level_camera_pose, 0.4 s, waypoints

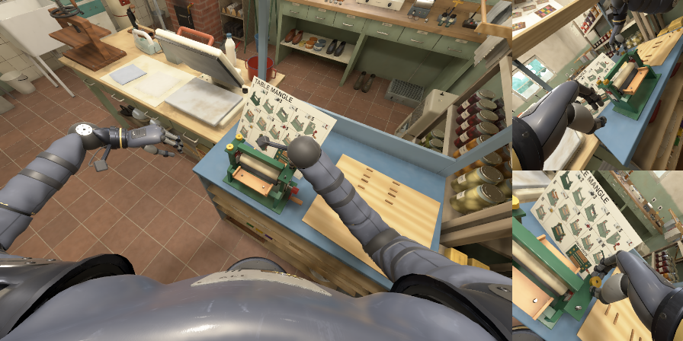R 127 525 351, -1 100 -1, 35 1 94, 17, tips 14 32 124, 24 62 125, 6 65 125, -10 43 56, -22 42 51. L -275 497 379, 41 90 15, -84 43 -32, 20, tips 15 -30 125, 24 -64 126, 7 -64 126, -10 -40 66, -22 -39 59. Base. Camera 748, 0 85 52, 100 0 0
R532631338499600499535501594017t500500500i500500500m500500500r500500500l500500500 L431624345541590515416543468020t500500500i500500500m500500500r500500500l500500500 B500500500

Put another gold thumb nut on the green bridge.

R532631338499600499535501594016t499499500i500501500m500501500r499500499 Lt500501500r500500499
